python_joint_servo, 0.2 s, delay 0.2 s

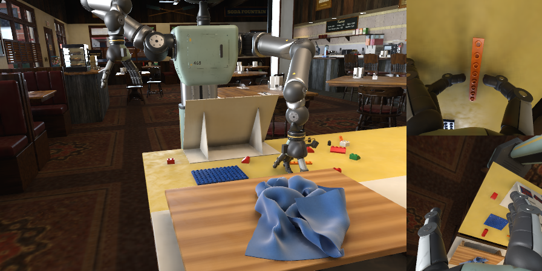R joints 26 131 -9 143 -70 38 17, 279 -402 349, 0 0 -100, -49 87 0, 126, tips 0 -75 145, 23 74 147, 0 74 147, -23 74 147. L joints 86 19 -120 63 -60 10 -39, 622 190 1, 0 0 -100, 100 6 0, 29, tips 0 24 129, 23 -103 129, 0 -22 130, -23 -103 129. Torso joints 732. Base. Camera 1552 -350 450, -94 21 -26, 22 97 -3
right.servo_j([0.461, 2.279, -0.164, 2.489, -1.228, 0.662, 0.293])
right.gripper.move(0.126)
right.move_thumb(0.000, -0.075, 0.145)
right.move_index(0.023, 0.074, 0.147)
right.move_middle(0.000, 0.074, 0.147)
right.move_ring(-0.023, 0.074, 0.147)
left.servo_j([1.494, 0.332, -2.090, 1.096, -1.050, 0.169, -0.680])
left.gripper.move(0.029)
left.move_thumb(0.000, 0.024, 0.129)
left.move_index(0.023, -0.103, 0.129)
left.move_middle(0.000, -0.022, 0.130)
left.move_ring(-0.023, -0.103, 0.129)
torso.move(0.732)
base.move(0.000, 0.000, 0.000)

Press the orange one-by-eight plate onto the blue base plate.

left.servo_j([1.495, 0.332, -2.089, 1.098, -1.051, 0.168, -0.678])
left.gripper.move(0.020)
left.move_thumb(0.000, 0.020, 0.129)
left.move_middle(0.000, -0.017, 0.130)
